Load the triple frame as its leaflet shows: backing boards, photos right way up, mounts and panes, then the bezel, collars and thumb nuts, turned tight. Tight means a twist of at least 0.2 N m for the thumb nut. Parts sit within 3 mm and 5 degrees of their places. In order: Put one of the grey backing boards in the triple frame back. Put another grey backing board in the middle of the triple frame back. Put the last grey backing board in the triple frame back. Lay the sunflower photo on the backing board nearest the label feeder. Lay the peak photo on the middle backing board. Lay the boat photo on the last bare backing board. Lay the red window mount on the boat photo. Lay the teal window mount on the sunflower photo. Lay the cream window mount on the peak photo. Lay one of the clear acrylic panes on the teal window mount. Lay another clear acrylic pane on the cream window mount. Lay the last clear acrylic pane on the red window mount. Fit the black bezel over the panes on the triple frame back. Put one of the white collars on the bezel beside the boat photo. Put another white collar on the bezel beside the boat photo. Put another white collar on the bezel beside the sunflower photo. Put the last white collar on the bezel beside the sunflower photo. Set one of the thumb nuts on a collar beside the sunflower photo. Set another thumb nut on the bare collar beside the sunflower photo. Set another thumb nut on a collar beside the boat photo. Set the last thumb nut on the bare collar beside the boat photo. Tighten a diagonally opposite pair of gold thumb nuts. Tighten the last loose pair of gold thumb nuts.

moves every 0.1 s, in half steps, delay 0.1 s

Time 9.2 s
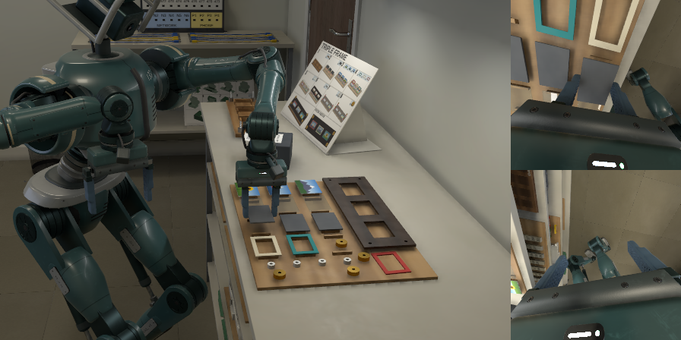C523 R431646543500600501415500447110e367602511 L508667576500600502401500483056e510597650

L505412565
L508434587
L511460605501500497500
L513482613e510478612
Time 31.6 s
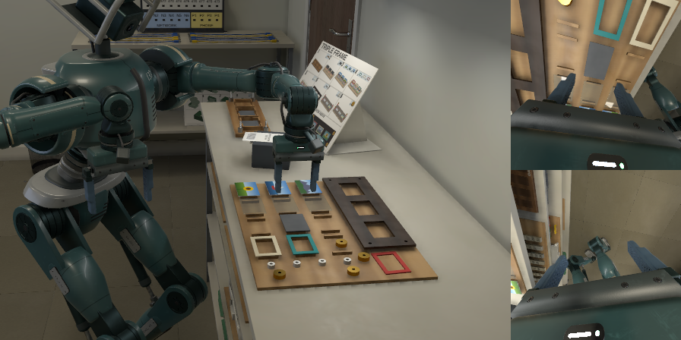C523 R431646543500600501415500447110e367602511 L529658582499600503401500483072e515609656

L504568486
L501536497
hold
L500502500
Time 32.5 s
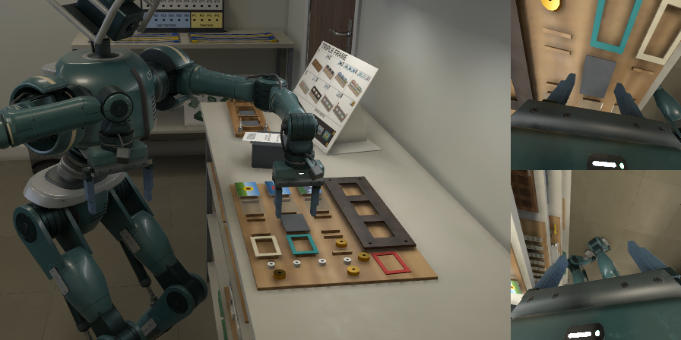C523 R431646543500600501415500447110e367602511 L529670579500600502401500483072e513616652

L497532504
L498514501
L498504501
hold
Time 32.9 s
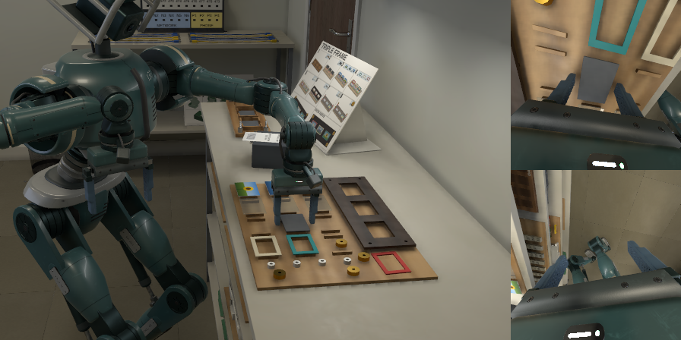C523 R431646543500600501415500447110e367602511 L529675579500600502401500484072e514619653

hold
L500500500500500500475
hold
hold
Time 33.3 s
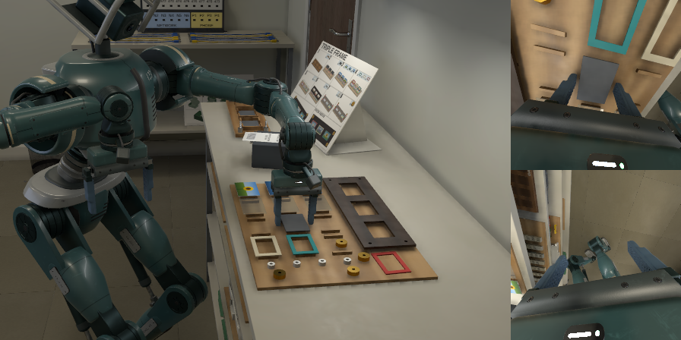C523 R431646543500600501415500447110e367602511 L529675579500600502401500484064e514619653

hold
hold
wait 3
L499468503
L498434505
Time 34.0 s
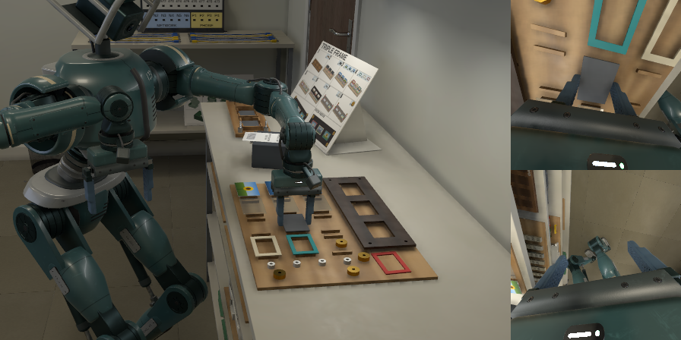C523 R431646543500600501415500447110e367602511 L529675579500600502401500484056e514619653

L497408520
L496406539
L495418562
L492436582500500500500
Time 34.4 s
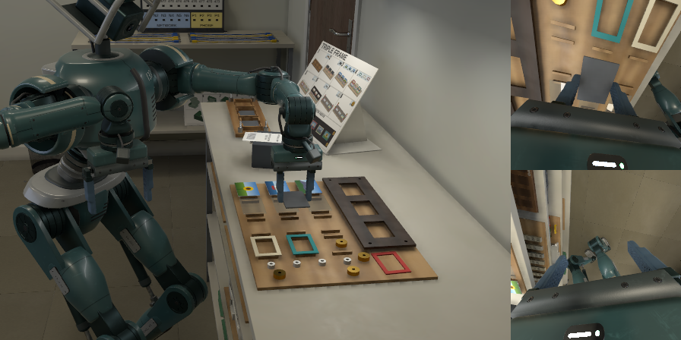C523 R431646543500600501415500447110e367602511 L528659583500600502401500484056e516611657

L491462598500500500500
L490480608500500500500
L488492613500500500500
L487494616
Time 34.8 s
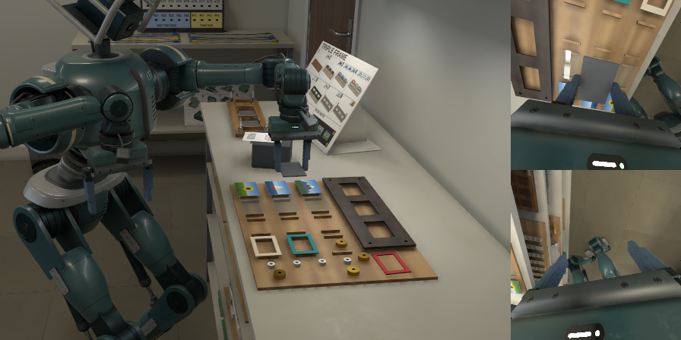C523 R431646543500600501415501447110e367602511 L527649603501600501401501484056e520608677

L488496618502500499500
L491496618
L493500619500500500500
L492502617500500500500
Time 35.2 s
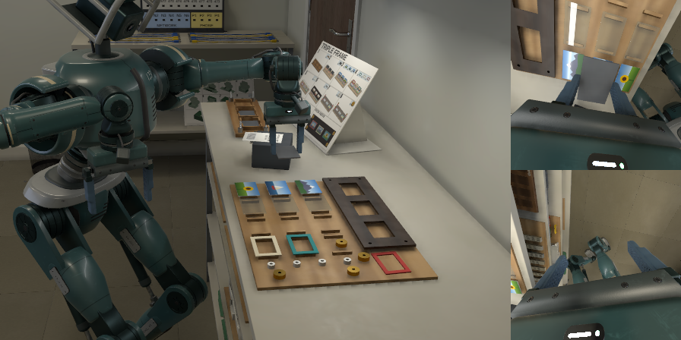C523 R431646543500600501415501447110e367602511 L525648627502600501401502484056e518609701

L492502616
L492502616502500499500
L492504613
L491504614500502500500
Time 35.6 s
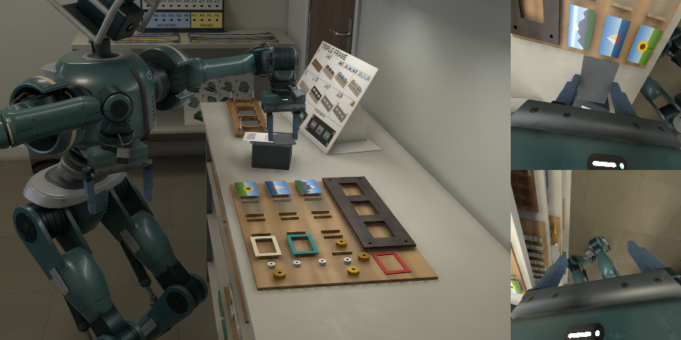C523 R431646543500600501415501447110e367602511 L524648651503600500401503484056e509611724

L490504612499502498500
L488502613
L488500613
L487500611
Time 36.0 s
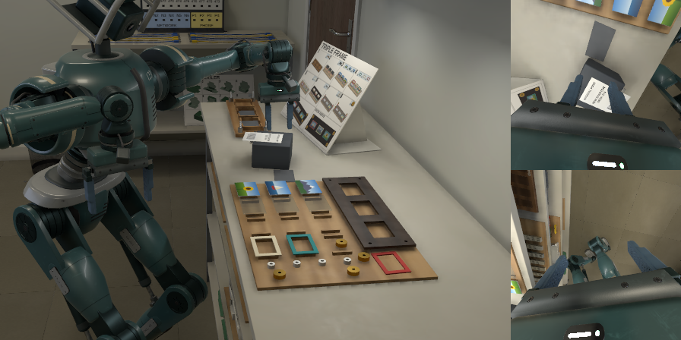C523 R431646543500600501415501447110e367602511 L522649675505600499401504485047e492612744

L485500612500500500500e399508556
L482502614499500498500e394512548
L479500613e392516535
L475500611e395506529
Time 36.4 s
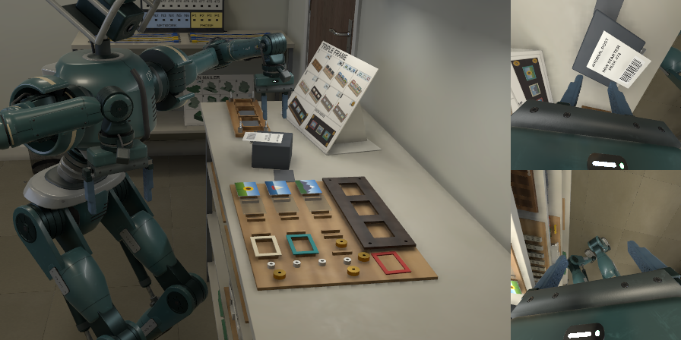C523 R431646543500600501415500447110e367602511 L519649699505600499401505485047e470614757

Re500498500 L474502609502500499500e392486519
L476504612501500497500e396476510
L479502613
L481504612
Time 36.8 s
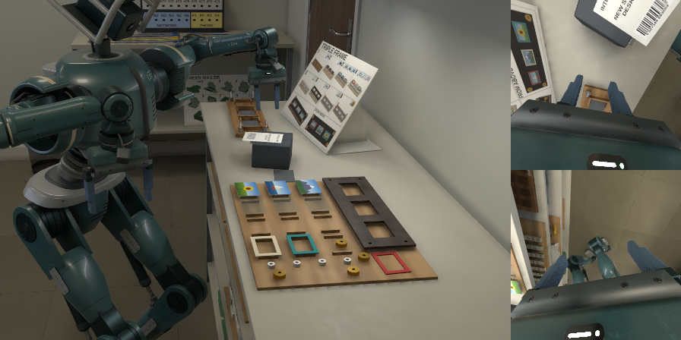C523 R431646543500600501415500447110e367602511 L514649722506600498401506485047e447613761

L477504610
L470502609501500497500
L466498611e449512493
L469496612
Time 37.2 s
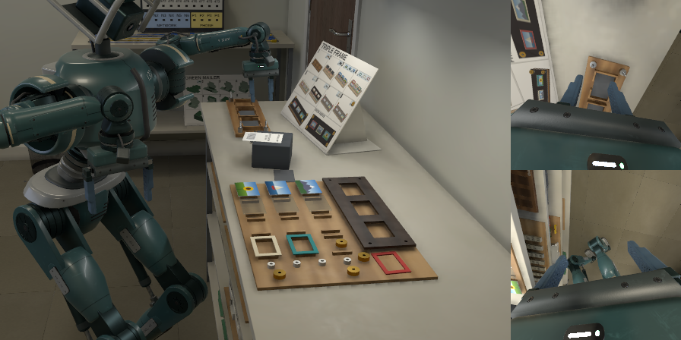C523 R431646543500600501415500447110e367602511 L510650746507600498401507485047e433612761

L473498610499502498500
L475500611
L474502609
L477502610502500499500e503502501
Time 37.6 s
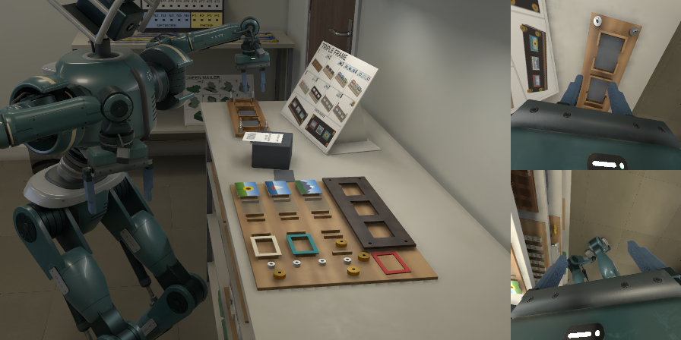C523 R431646543500600501415501447110e367602511 L504649769509600497401508486047e426613760

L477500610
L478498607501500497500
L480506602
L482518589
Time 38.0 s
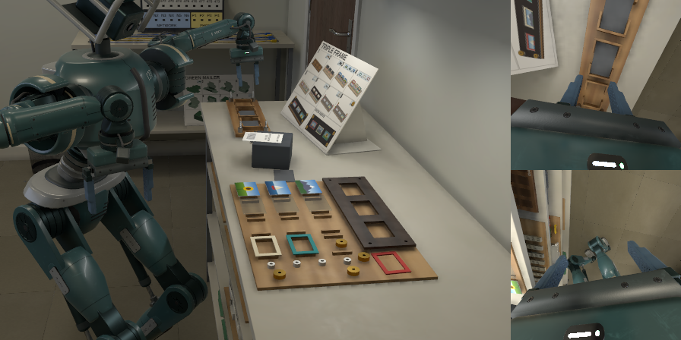C523 R431646543500600501415501447110e367602511 L499649792510599497402509485047e428612760

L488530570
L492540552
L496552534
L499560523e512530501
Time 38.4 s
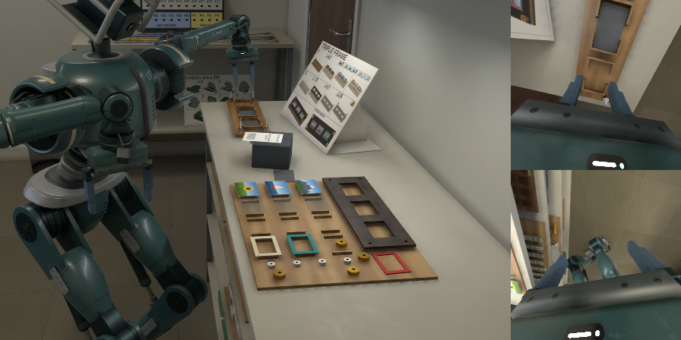C523 R431646543500600501415501447110e367602511 L495655808510599497402510485047e434612761

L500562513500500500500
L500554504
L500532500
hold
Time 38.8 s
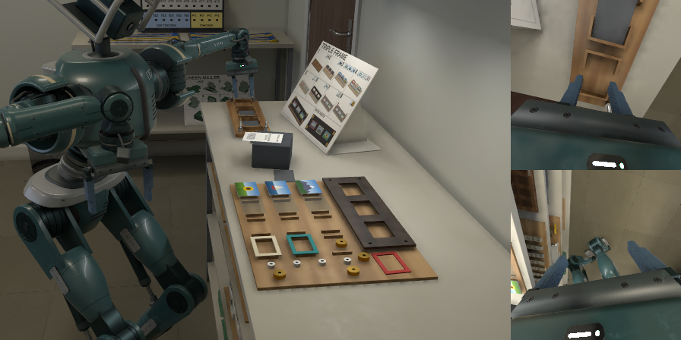C523 R431646543500600501415500447110e367601511 L495667811510599496402510486047e436618761

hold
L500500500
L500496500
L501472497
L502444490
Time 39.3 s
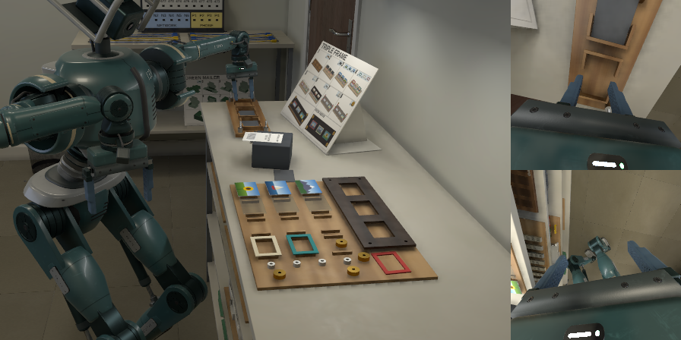C523 R431646543500600501415500447110e367601511 L495669811510599497402510486047e435618761

L505422475
L509416454500500500525
L517432425500502500500e473484496
L522460405501504502500e473500496
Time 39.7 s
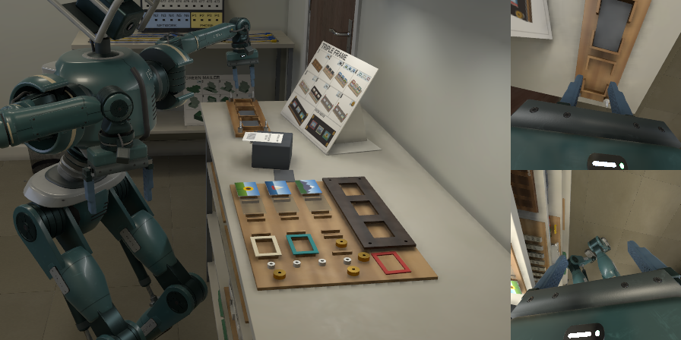C523 R431646543500600501415500447110e367601511 L496654806511599497402510486049e433612761

L523482395502504504500e472506495
L524494392e483506498
L523502395499502503500e487508498
L523504395499502503500e500506500
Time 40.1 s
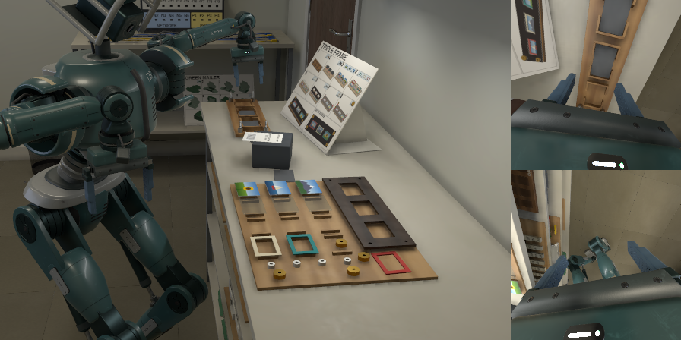C523 R431646543500600501415500447110e367602511 L501648785509600499401509488072e427613760

L524502392499504503500
L526498391
L525496394498502501500
L528496395499502503500e528484505
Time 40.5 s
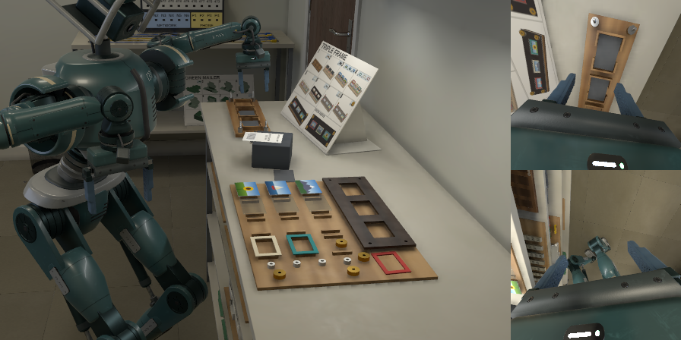C523 R431646543500600501415500447110e367602511 L505648763507600499401507490072e428613760

L528502395499504503500e539472504
L526508391499504503500
L526508391501504502500
L525504389
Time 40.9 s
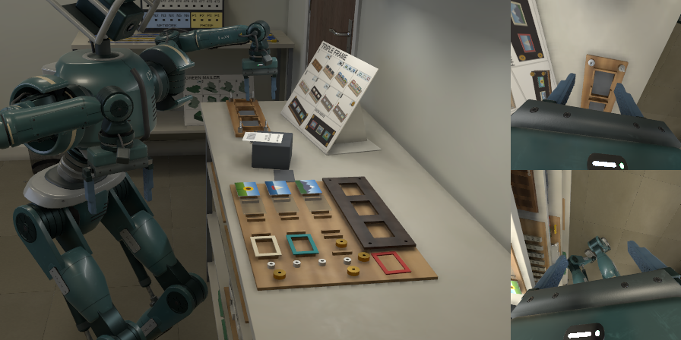C523 R431646543500600501415500447110e367602511 L510649740505600499400505492072e435609761

L524502388499502503500
L524502388499502503500
L525500394499504503500
L525498398
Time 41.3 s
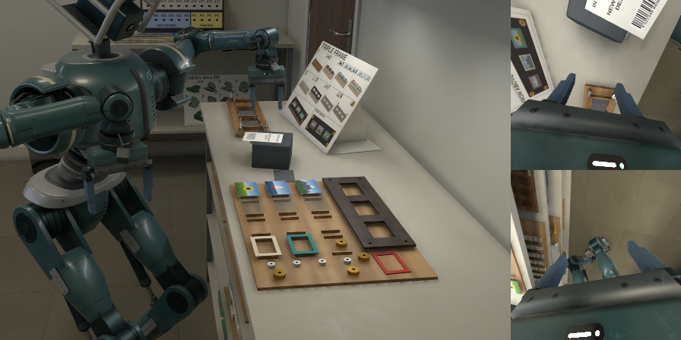C523 R431646543500600501415500447110e367602511 L515649717504600500400504494072e452607761

L526500400501502502500
L528502399501502502500
L527502397501504502500
L527500393
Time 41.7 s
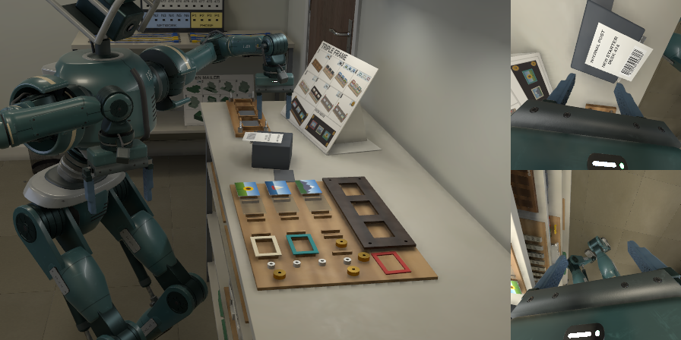C523 R431646543500600501415500447110e367602511 L520649695502600501400502496072e474609755

L527500393501502502500
Re500500500 L528504396499502503500e595518424
L526514400499504503500
L522526409
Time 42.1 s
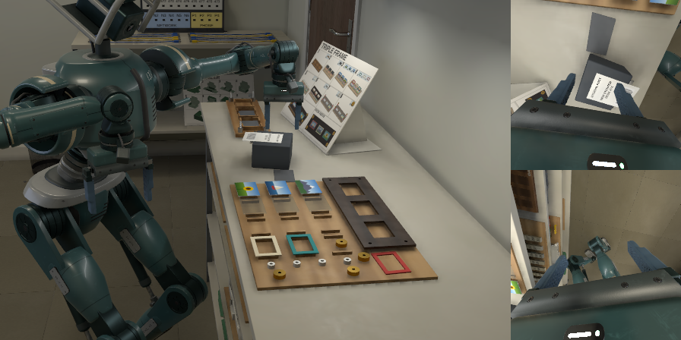C523 R431646543500600501415500447110e367602511 L525650673500600502400500498072e496615740

L512540442500502500500
L505544475
L501528497
hold
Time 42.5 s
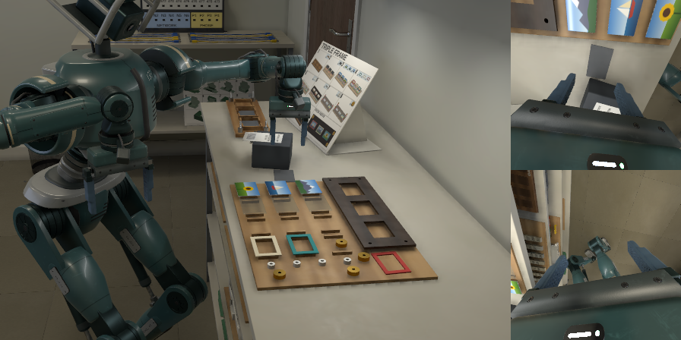C523 R431646543500600501415500447110e367602511 L528657660500600502400500499072e505618730

L501500502500500500500
L500500500
L500506500
L496532497500498500500
L494562492
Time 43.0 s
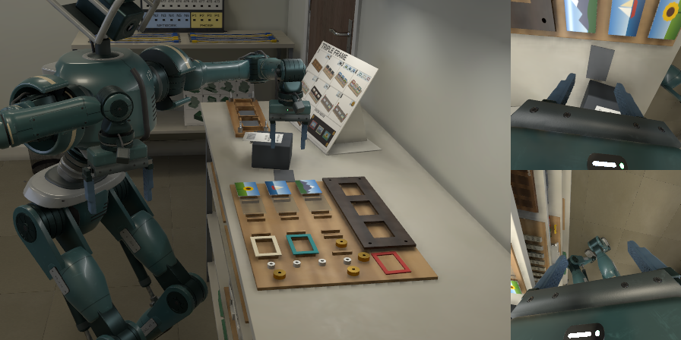C523 R431646543500600501415500447110e367602511 L528659660500600502400500499072e505618730

L492580489500496500500
L493580488
L495560491500498500500
L499536494
